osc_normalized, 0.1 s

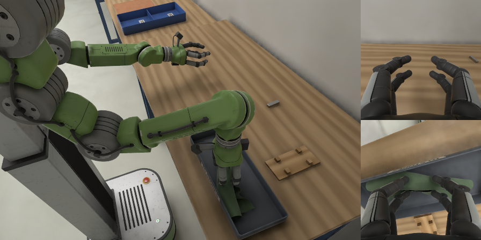R 396 -314 904, 1 0 -100, 25 97 0, 46, tips 18 -31 147, 18 31 147, -18 31 146, -18 -32 148. L 547 189 970, 97 -1 -26, -2 -100 0, 40, tips 18 28 147, 18 -28 147, -18 -28 147, -18 28 146. Base. Camera 203 -609 1498, 18 66 -73, 94 -34 -8

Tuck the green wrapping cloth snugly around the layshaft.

[0.000, 0.000, 0.000, 0.000, -0.003, 0.038, 0.26, 0.000, 0.000, 0.000, 0.000, 0.000, 0.000, 0.000, 0.000, 0.000, 0.000, 0.004, -0.006, 0.000, 0.000, 0.000, 0.000, 0.000, 0.000, 0.36, 0.000, 0.000, 0.000, 0.000, 0.000, 0.000, 0.000, 0.000, 0.000, 0.000, 0.000, 0.000, 0.000, 0.000, 0.000]
